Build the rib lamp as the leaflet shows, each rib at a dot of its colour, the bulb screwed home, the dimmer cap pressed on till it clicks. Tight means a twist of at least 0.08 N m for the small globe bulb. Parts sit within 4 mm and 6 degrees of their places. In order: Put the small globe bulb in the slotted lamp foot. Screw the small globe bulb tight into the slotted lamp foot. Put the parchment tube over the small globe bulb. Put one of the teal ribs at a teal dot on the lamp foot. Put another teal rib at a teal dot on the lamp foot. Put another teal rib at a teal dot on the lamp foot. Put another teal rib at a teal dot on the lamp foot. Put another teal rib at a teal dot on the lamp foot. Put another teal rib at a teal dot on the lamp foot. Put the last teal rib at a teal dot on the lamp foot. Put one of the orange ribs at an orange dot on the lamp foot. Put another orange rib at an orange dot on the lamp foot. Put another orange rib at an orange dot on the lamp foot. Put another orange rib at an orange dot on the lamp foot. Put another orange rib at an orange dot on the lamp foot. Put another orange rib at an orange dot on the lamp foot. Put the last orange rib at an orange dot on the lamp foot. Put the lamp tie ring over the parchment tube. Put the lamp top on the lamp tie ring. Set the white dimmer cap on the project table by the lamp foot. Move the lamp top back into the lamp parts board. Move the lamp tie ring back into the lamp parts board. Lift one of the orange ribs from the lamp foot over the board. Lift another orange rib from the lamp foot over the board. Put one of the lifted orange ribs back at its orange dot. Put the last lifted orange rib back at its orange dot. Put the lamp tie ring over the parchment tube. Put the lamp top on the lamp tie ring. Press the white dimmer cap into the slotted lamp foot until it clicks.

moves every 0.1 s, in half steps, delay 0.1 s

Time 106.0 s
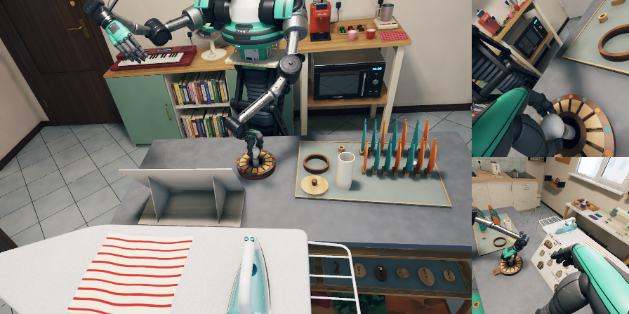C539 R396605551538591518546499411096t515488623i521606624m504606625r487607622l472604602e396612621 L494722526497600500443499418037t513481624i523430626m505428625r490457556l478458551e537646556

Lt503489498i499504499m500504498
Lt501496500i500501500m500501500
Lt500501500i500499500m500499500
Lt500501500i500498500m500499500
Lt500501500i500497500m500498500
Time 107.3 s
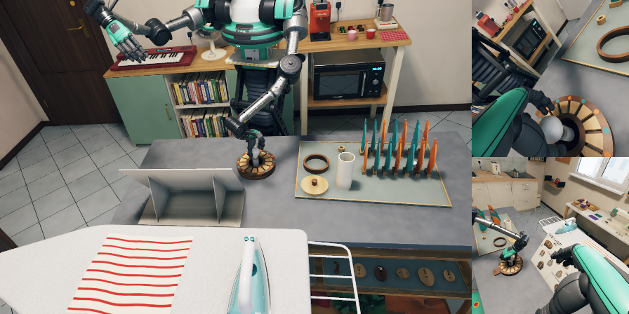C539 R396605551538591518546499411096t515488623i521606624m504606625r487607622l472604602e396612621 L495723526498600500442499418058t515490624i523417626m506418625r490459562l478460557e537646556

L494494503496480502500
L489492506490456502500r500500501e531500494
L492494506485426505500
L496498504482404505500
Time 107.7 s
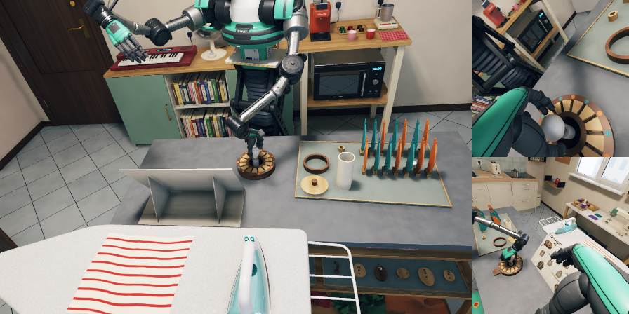C539 R396605551538591518546499411096t515488623i521606624m504606625r487607622l472604602e396612621 L493722526498600495460495408057t515489624i523417626m507418625r490460566l478460559e543646555

L500500503480394503500
L497500503479392502500l501501501
L494500503480392498500
L493500502481390493500
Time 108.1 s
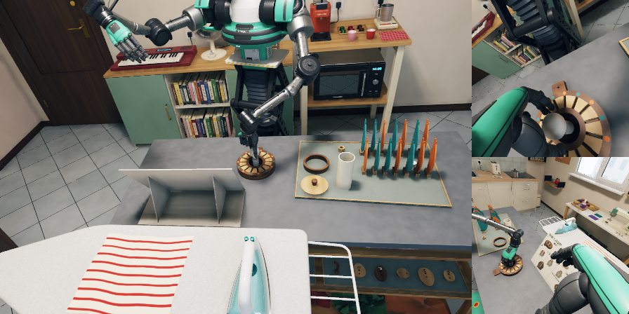C539 R396605551538591518546499411096t515488623i521606624m504606625r487607622l472604602e396612621 L493722526505598483523482404057t515489624i523417626m507418625r490460566l478461559e556650557

L493500499483390489500
L494500497486392486500
L496500496490392488500e524504509
L497498494494392492500
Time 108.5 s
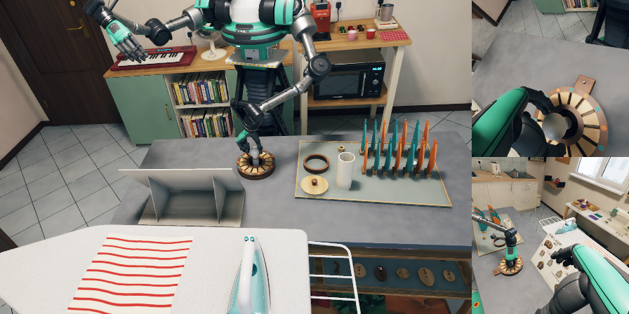C539 R396605551538591518546499411096t515488623i521606624m504606625r487607622l472604602e396612621 L493722525531594486584466458057t515489624i523417626m507418625r490460566l479461560e567653561

L500500494497392494500
L500500494499392499500
L503500494500392500500
L504498493501392501500
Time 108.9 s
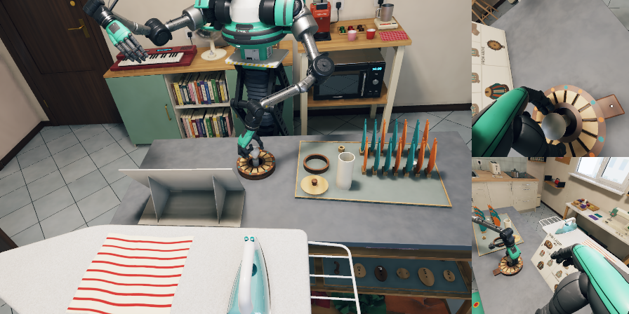C539 R396605551538591518546499411096t515488623i521606624m504606625r487607622l472604602e396612621 L493722525537592508590462520057t515489624i523417626m507418625r490460566l479461560e569654564

L506498494500392500500
L506498497500390500500
L506500500500390500500
L506500500500392500500
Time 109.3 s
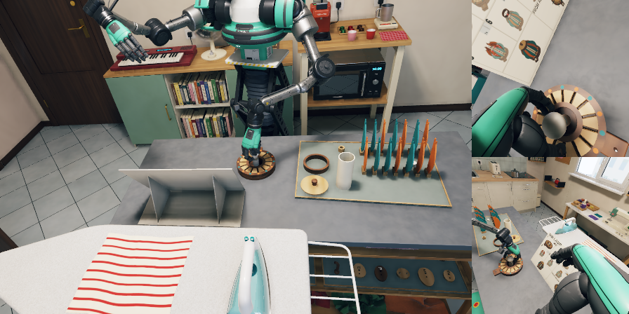C539 R396605551538591518546499411096t515488623i521606624m504606625r487607622l472604602e396612621 L494721525518593534543462582057t515489624i523417626m507418625r490460566l479461560e571660569

L507500501500392500500e483522517
L506498503500396500500
L506500503500414500500
L503500503501436499500t500497500i500502500m500503500
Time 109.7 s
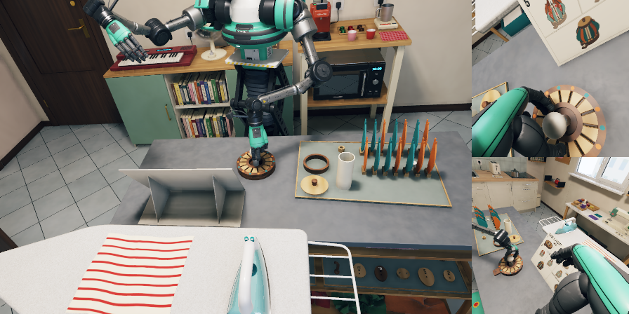C539 R396605551538591518546499411096t515488623i521606624m504606625r487607622l472604602e396612621 L494721525493593537484462591057t515489624i523417626m507418625r490460566l479461560e568663572

L502500504501464499500t500495500i500505500m500505500
Lt500495500
L500500500t500495500i500505500m500505500
Lt500496500i500505500m500505500
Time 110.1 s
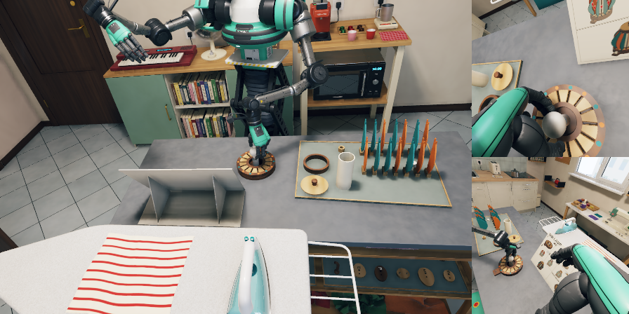C539 R396605551538591518546499411096t515488623i521606624m504606625r487607622l472604602e396612621 L494722525483593533457462582049t515485624i523421626m507422625r490460566l479461560e565666574

Lt500496500i500505500m500505500
Lt500496500i500502500m500502500
Lt500496500i500500499m500499500
Lt500496500
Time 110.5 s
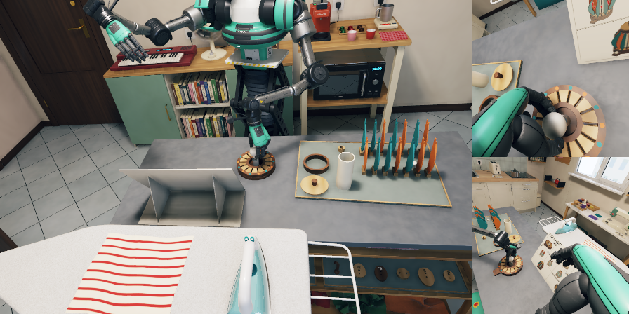C539 R396605551538591518546499411096t515488623i521606624m504606625r487607622l472604602e396612621 L494722525483593534457462582040t515480624i524425626m507425625r490460566l479461560e565666574

Lt500499500i500502500m500501500
Lt500495499i500505500m500505499r500500499l500499499
Lt501490498i499508499m500508498r500500497l500500497
L500500500500504500500t501487497i499509498m500509497l501500497
L499500501500524500500i499508499m500508498r500500497l501500497
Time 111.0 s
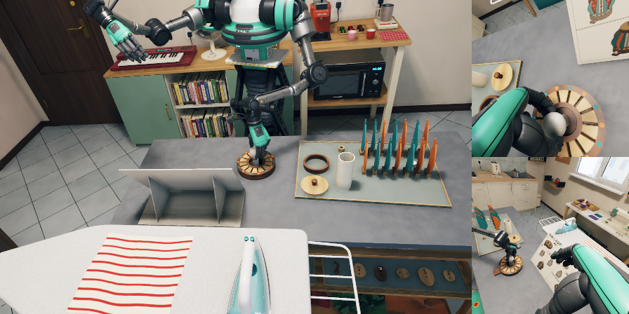C539 R396605551538591518546499411096t515488623i521606624m504606625r487607622l472604602e396612621 L494722525483593534457462582038t515478624i524425625m507426625r490460565l479461559e565665574

L497500500500548500500t501487497i499508499r500500497l501499497
L493500499500580500500r500500497
L492500500500604500500r500500497l500500498
L492500500500616500500r500500497l500500498
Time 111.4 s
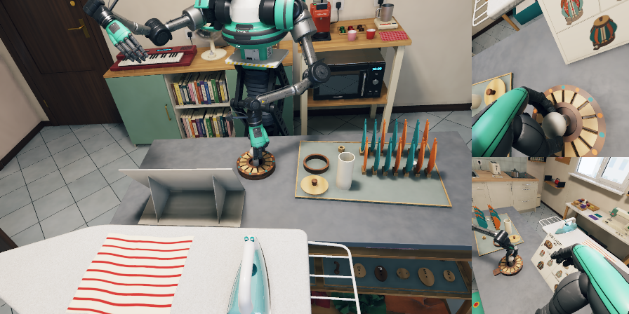C539 R396605551538591518546499411096t515488623i521606624m504606625r487607622l472604602e396612621 L494722525498593538495462592037t515478624i523426625m507426625r490460561l479460555e569662571

L492500503500618500500e518468473
L493500504500616500500r500499498l500499498
L493502507500616500500
L493502507500618500500
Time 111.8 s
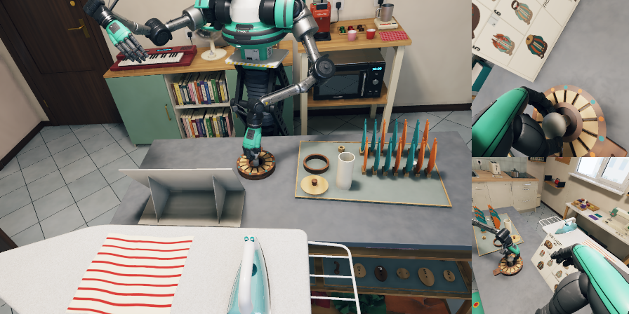C539 R396605551538591518546499411096t515488623i521606624m504606625r487607622l472604602e396612621 L493722525527592527564462566037t515479624i523426625m507427625r490460558l479460552e571656566

L495500509500618500500r499499499l500499499
L497500509500618500500
L499502510500618500500
L502502510500618500500t503485497r500499499
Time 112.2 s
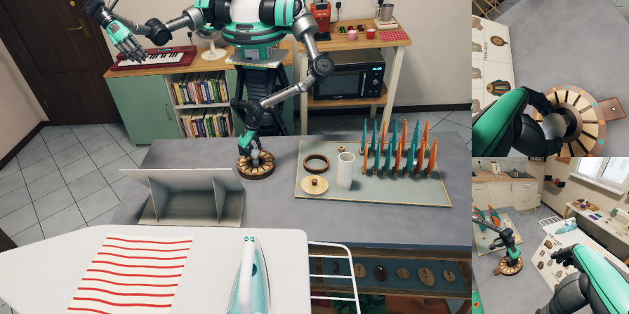C539 R396605551538591518546499411096t515488623i521606624m504606625r487607622l472604602e396612621 L493722525538592502592462506037t514479624i523427625m506427625r490459557l478459551e569654563

L503500508500618500500
L504500507501618499500
L506502508501618499500
L507502507500618500500
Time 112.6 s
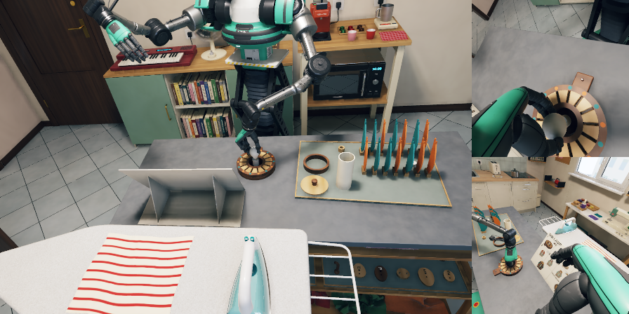C539 R396605551538591518546499411096t515488623i521606624m504606625r487607622l472604602e396612621 L493722526524593471559462429037t515480624i523427625m506428625r490458556l478459551e563650559

L509502505500618500500
L510502504500618497500
L510502501500618497500
L511502500500618497500t500485497i500506499m500504499r500499499
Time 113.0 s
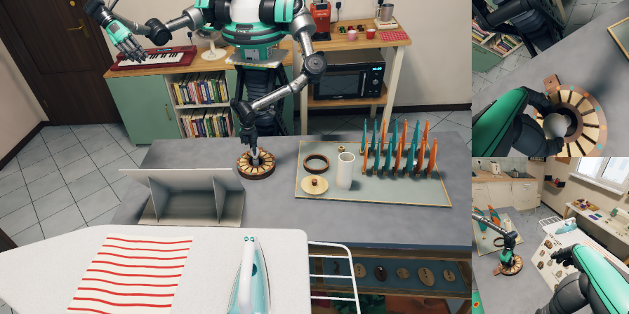C539 R396605551538591518546499411096t515488623i521606624m504606625r487607622l472604602e396612621 L493722526498593462496462407037t516480624i523427625m507429625r490458556l478459551e560649557

L510502498500614500500e500478486
L507502498500594500500
L507502498501570499500
L503502500500538497500
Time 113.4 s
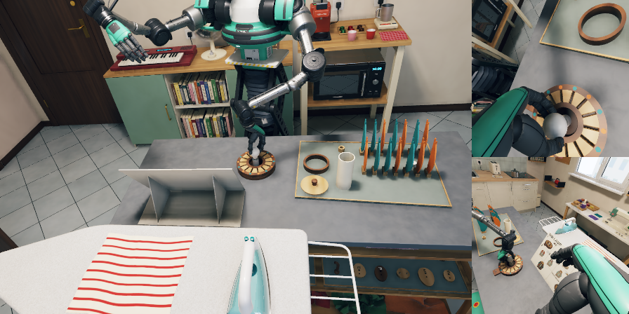C539 R396605551538591518546499411096t515488623i521606624m504606625r487607622l472604602e396612621 L493722526472592474433462436037t516480624i524427625m507429625r490457556l478459551e560645554

L501502501499514499500
hold
hold
Lt499488498i499504499m500503499
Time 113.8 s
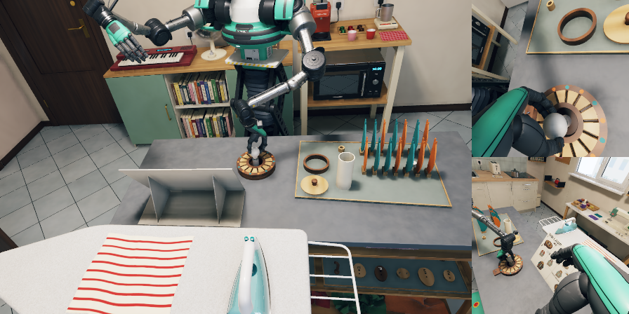C539 R396605551538591518546499411096t515488623i521606624m504606625r487607622l472604602e396612621 L493722526468593480423462449037t516480624i524427625m507429625r490457556l478459551e560644554

Lt500496500i500501500m500501500
Lt500501500i500499500m500499500
Lt500501500i500499500m500498500
Lt500501500i500498500m500498500
Lt500501500i500497500m500497500
Lt500505500i500494500m500494500r500501501l500501501
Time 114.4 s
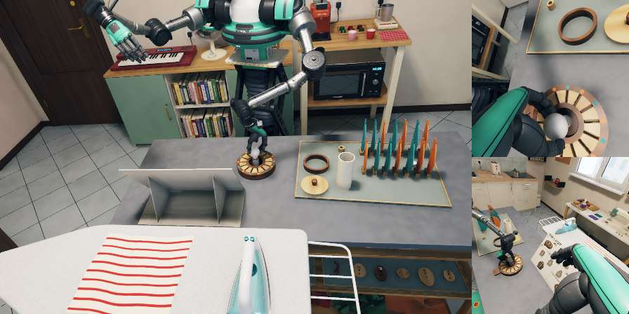C539 R396605551538591518546499411096t515488623i521606624m504606625r487607622l472604602e396612621 L494722527469593480423463449043t516483625i524425625m507426625r490457556l478459551e560644554

Lt499508499i500492500m500491500r500501502l501502503
Lt499506500r500502506l500502505
Lt499503500r500501504l500501503
Lr500503504l500500502
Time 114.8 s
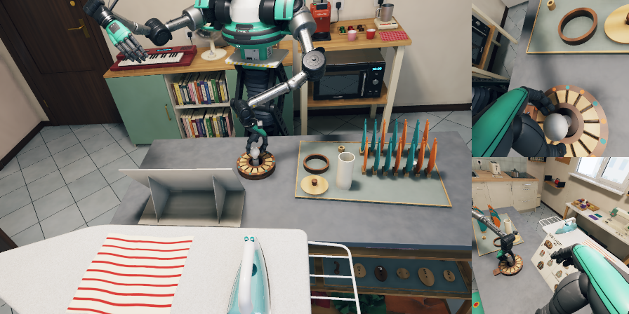C539 R396605551538591518546499411096t515488623i521606624m504606625r487607622l472604602e396612621 L494722526469593479423462449057t515490624i524418625m507418625r490459560l478461555e560644554

Lt500499500r500502503l501500502
L500498500500496500500r500501503
L500498497500478500500
L497498494500454500500r500500502l500500502
L494498497500422500500r500499502
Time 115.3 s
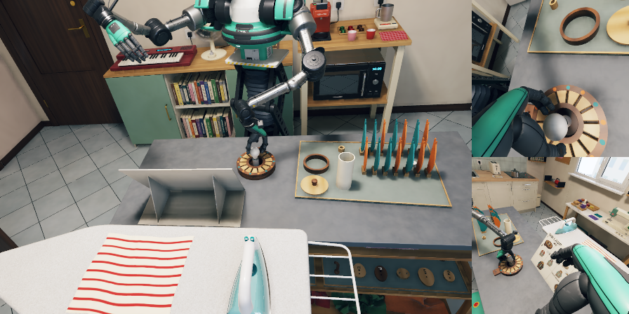C539 R396605551538591518546499411096t515488623i521606624m504606625r487607622l472604602e396612621 L494722526471593476428463441057t515490624i524417625m507417625r490461564l479461557e560645554

L492498500500400500500l500500502
L492498503499388501500
L490498502499386501500
L493500499500384503500
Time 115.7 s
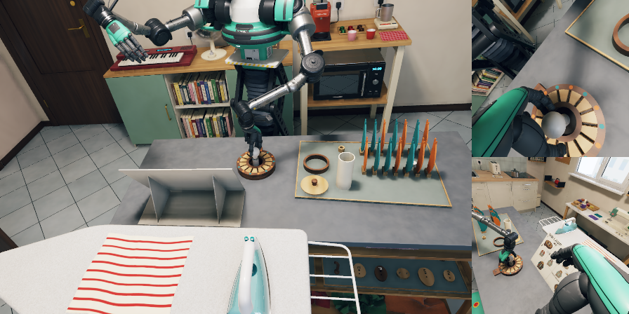C539 R396605551538591518546499411096t515488623i521606624m504606625r487607622l472604602e396612621 L493722525490593464474462411057t515490624i524417625m507417625r490460566l479461559e559647556

L491500497501384501500e516510510
L493498496500386500500
L494498494500386500500
L496498493499386501500
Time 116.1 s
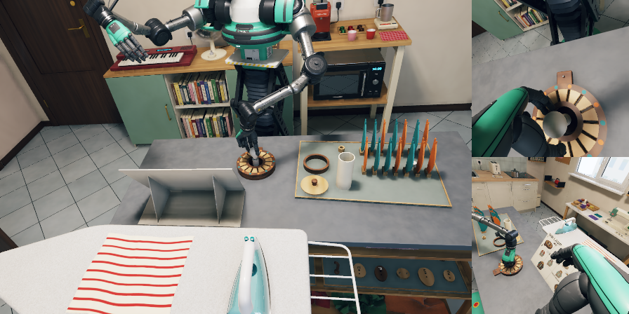C539 R396605551538591518546499411096t515488623i521606624m504606625r487607622l472604602e396612621 L492722525523593470555462426057t515490624i524417625m507417625r490460566l479461559e563651559

L498500493499386501500
L498500493499386501500
L501500493499384501500
L501498493500384500500
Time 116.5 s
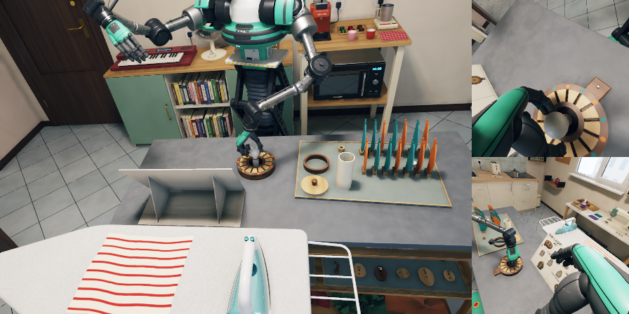C539 R396605551538591518546499411096t515488623i521606624m504606625r487607622l472604602e396612621 L493722524538593496592462490057t515490624i524417625m507417625r490460566l479461559e568654562

L503498494501386501500
L503500494499386501500e515512517
L506500494500386500500
L507498496500384500500
